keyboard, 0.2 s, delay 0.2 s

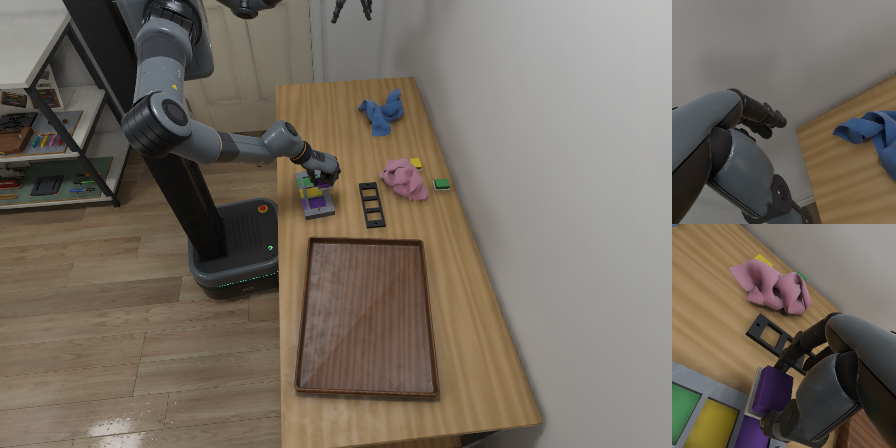R -40 857 778, 1 100 0, 100 -1 9, 23, tips 16 19 123, 26 73 125, 6 45 64, -14 42 57. L 46 642 1319, 0 100 0, -97 0 -25, 96, tips 17 13 122, 29 -106 123, 6 -107 125, -18 -107 121. Base. Camera 953, -1 81 59, 100 1 0

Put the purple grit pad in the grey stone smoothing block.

R> a7 s7 x15
